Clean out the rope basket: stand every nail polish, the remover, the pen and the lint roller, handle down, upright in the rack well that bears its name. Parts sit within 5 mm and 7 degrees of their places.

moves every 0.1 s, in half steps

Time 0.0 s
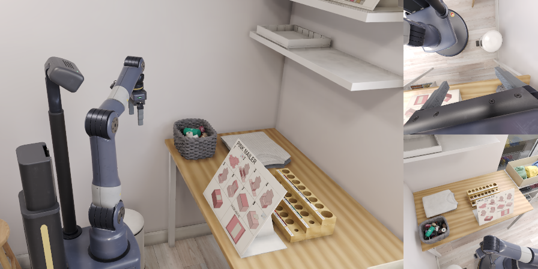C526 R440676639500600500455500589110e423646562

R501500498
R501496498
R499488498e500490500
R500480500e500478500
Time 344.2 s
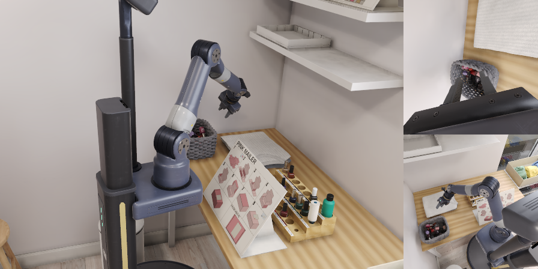C526 R538699721480580557562555444042e510601634

R433538542506522513521
R431550536504526513500
R433558527499528513522
R439560519496526509500
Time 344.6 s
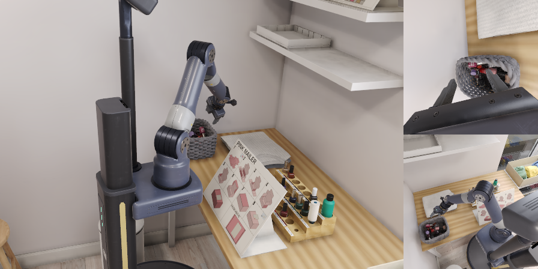C526 R521710731484576563543563435076e505604642

R450562514496524507510
R465558514495518505500
R476552517497512503500
R488546524498508501500
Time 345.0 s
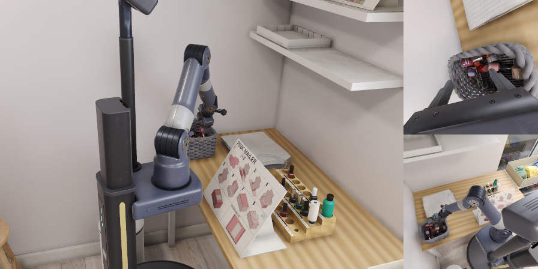C526 R512723735489578562531562428086e502609651

R497542526
R503534526
R503526524
R501518516
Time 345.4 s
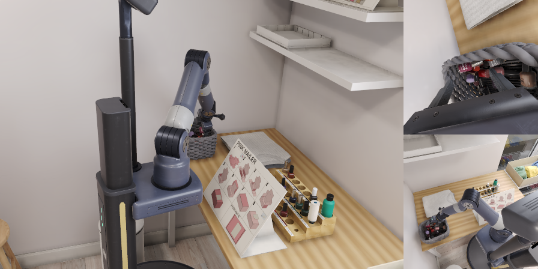C526 R512731742490578562530562427086e503616658

R500510508
hold
hold
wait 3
R501498496
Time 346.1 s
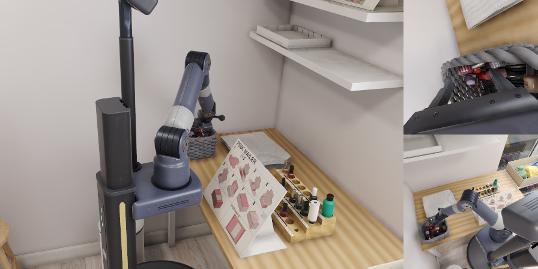C526 R512733743490578562530562427086e503618660

hold
R501498498
hold
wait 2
R500500500
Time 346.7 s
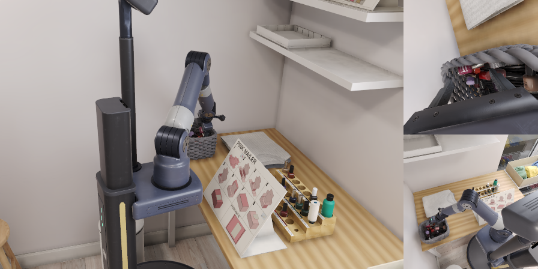C526 R513733743490578562530562427086e503618660

R499504502
R499506504
R499506504
R499508504
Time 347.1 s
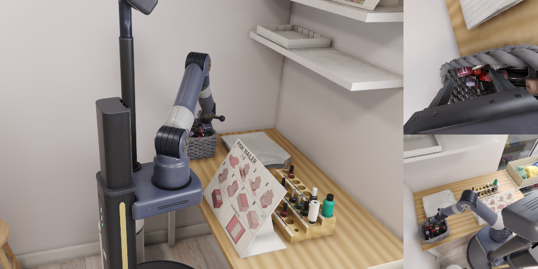C526 R513734744490578562530562427086e503619661

R499508504
R499506504
R499506504
R499508504
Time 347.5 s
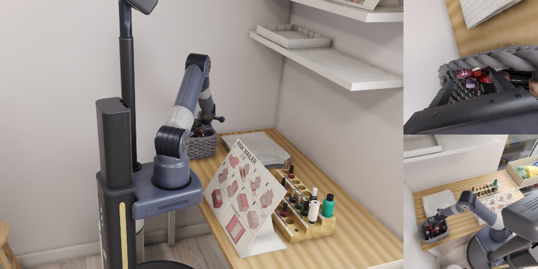C526 R512737746490578562530562427086e503621662

R499508504501500502500
R499506504
R499506504
R497506505
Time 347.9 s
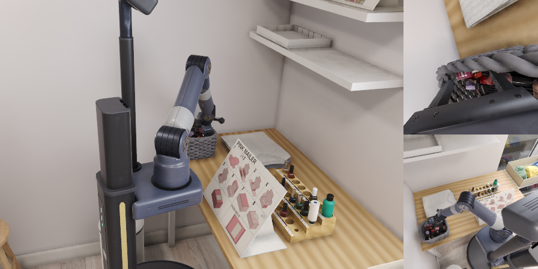C526 R512738747490578562530562427086e504623664

R497508505
R500508506
R500506506
R499506504
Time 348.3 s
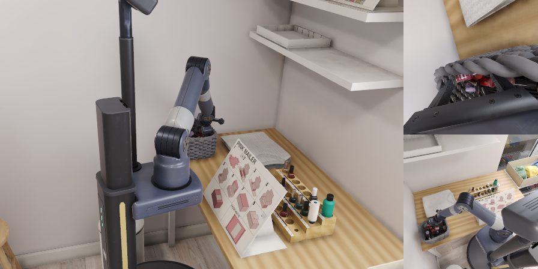C526 R512740749490578562530562427086e504625665

R500508506
R500508506
R501494496
hold
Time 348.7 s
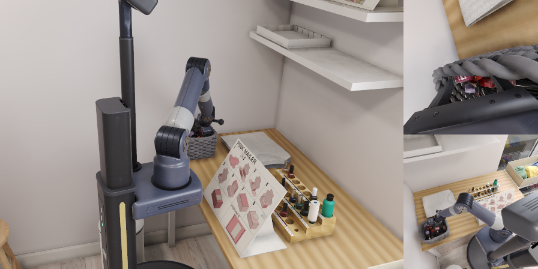C526 R512741749490578562529562427086e503626666

hold
hold
hold
hold
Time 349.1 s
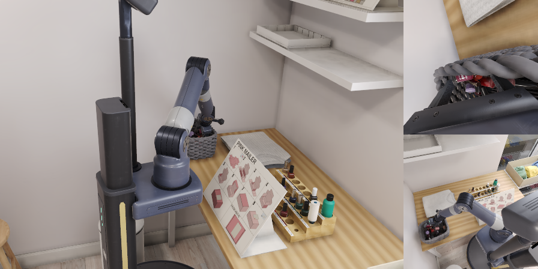C526 R512741749490578562530562427086e504626666

hold
hold
hold
hold
R499498498500500500503
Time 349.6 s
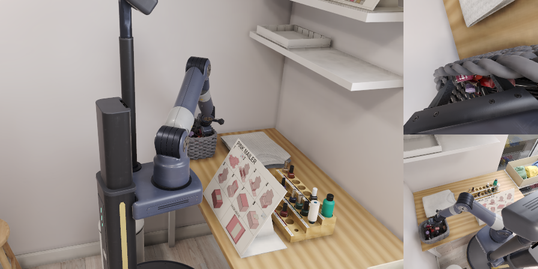C526 R512741749490578562530562427086e504626666

hold
R499498498500500500495
hold
hold
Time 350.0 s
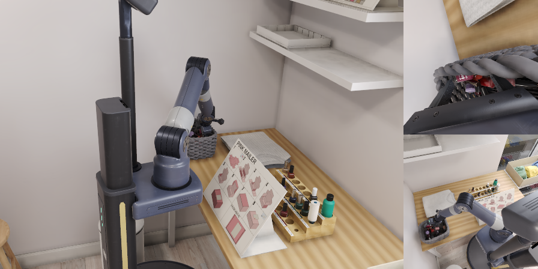C526 R512741749490578562530562427084e503626666

hold
R499498498
R498498499
R496498499
R496500501500500500503
R499502502
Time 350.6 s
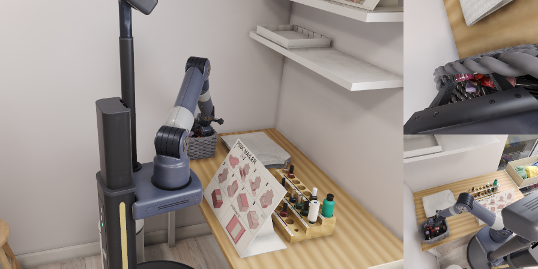C526 R511741749490578562530562427086e503626666

R499504502500500500496
R499504502
R499502502
hold
